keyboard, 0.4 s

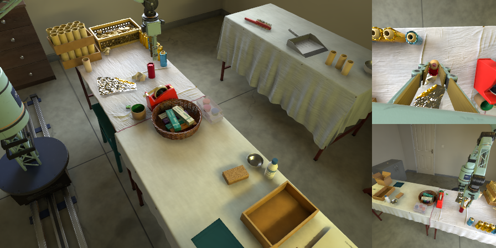R -202 895 1477, 0 100 0, 39 0 -92, 34. Base. Camera 1055, 0 72 69, 100 -1 0

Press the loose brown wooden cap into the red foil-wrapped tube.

> a11 f1 s9 x7
